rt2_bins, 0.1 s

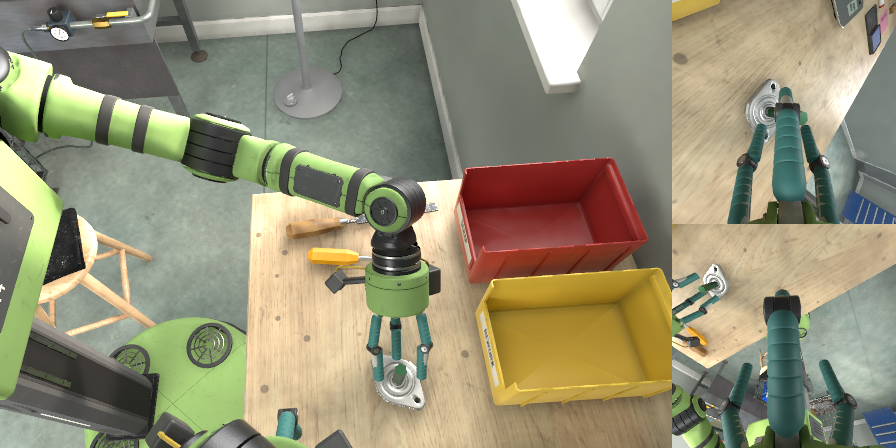R 457 -257 265, 0 0 -100, 0 -100 0, 102. L 579 -98 65, -2 -70 -71, -3 -71 70, 53. Camera 513 -251 743, -1 49 -87, 100 -6 -5

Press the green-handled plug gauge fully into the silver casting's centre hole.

0 128 128 128 128 128 128 0 128 131 131 128 128 128 123
